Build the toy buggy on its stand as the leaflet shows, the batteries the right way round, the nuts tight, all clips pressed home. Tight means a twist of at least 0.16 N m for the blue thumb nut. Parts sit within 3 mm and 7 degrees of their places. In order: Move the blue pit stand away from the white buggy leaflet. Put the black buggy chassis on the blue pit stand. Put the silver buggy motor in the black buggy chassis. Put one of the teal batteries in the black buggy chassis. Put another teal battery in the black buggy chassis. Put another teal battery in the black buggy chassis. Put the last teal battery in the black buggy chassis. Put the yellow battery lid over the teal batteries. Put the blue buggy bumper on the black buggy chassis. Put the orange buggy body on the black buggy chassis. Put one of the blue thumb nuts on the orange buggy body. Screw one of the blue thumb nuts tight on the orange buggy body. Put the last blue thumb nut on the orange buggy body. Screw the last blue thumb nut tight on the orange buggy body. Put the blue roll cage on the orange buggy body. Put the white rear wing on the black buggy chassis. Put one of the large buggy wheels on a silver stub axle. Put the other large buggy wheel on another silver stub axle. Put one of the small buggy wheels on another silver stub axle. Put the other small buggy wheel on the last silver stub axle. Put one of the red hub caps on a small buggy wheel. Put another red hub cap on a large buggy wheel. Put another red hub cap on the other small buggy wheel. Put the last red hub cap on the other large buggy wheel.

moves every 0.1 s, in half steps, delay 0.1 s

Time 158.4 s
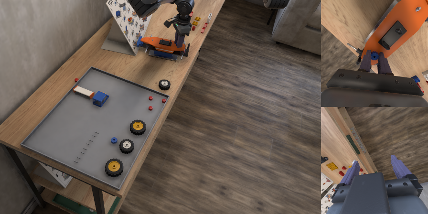C549 R646674630501600501583500445094e646637542 L544711532501600499468502595023e498623477

L502500501500586500500
L502500501500596500500
L501500498500598500500
L500500500500600500500
L500500500500600500500
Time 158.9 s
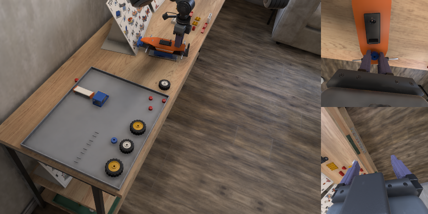C549 R646674630501600501583500445094e646637542 L543711533500600498557502582023e493616485

L500500500500598500500
L500500500500598500500
L500500500500598500500
L500500500500598500500
L500500500500600500500e491464536
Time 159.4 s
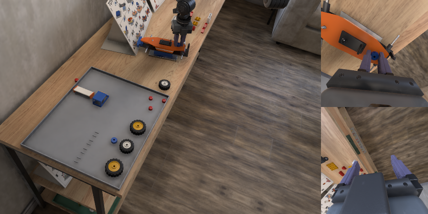C549 R646674630501600501583500445094e646637542 L544711535498600499600502501023e490609494

L498500499500598500500
L498500499500598500500
L500500500500592500500
L500500500500470500500
hold
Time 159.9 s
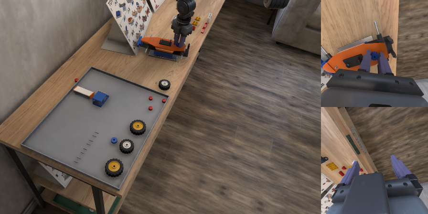C549 R646674630501600501583500445094e646637542 L544711535498600500586502450024e490603500

hold
hold
hold
L498500499500530500500
L500500497500564500500
L499500502500576500500
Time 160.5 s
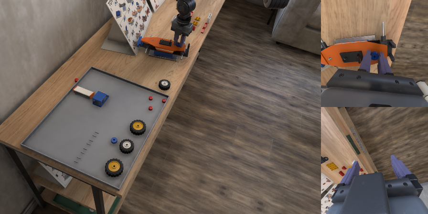C549 R646674630501600501583500445094e646637542 L544711535498600500583501444023e489602501

L499500502499578502500
L499500502500578500500
L497500500500578500500
L497500500502576501500
L499500502502576501500
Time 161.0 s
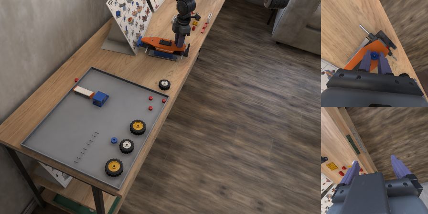C549 R646674630501600501583500445094e646637542 L545711535499600501524501403024e491595508

L500498503500578500500
L500498503500572500500
L502498501500546500500
hold
hold
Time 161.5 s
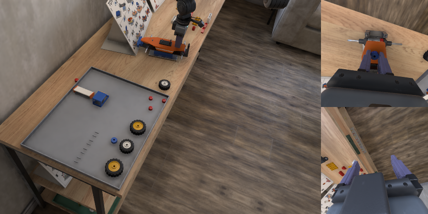C549 R646674630501600501583500445094e646637542 L546711534499600502469502405024e493590513

hold
hold
hold
L500498503
hold
hold
L502498501500502500515
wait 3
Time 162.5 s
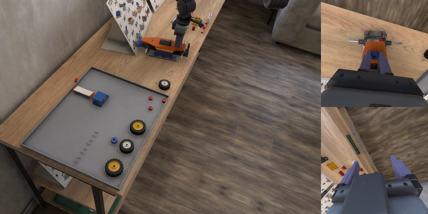C549 R646674630501600501583500445094e646637542 L546711535499600502468501405024e493590514

hold
hold
L498488496500498500500
L496466489500492500500
L488456473500478500500
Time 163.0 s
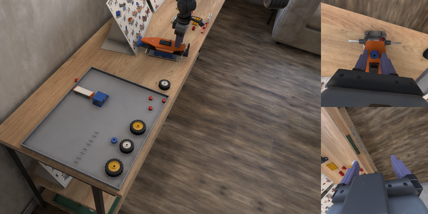C549 R647674630501600501583500445094e646637542 L546708534499600502470502405038e493589514

L476460449500458500500
L469474434500440500500
L467490430500432500500
L469498434500428500500
L471502438500426500500
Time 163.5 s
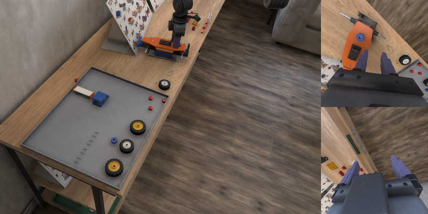C549 R646674630501600501583500445094e646637542 L537701518498600502526502404038e477588498

L473502442500426500500
L475498446500426500500
L476496449500428500500
L478496449500428500500
L478498449501426498500e476498432
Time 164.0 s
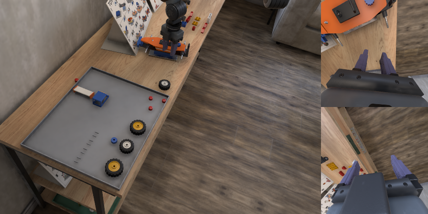C549 R646674630501600501583500445094e646637542 L529700503498600500583502445038e468591478

L478500449500426500500e477498430
L477500450500426500500e483500425
L477502450500428500500
L477502450500428500500
L477502450500426500500
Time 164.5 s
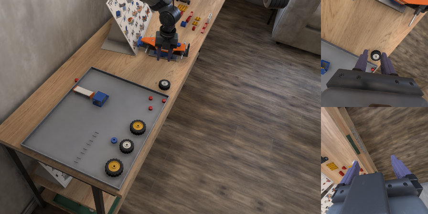C549 R646674630501600501583500445094e646637542 L522700488498600499599502513038e463590457

L478502449500426500500
L478502449500428500500
L477502448500428500500
L475502446500426500500e501476428
L475502446502426501500e502472434
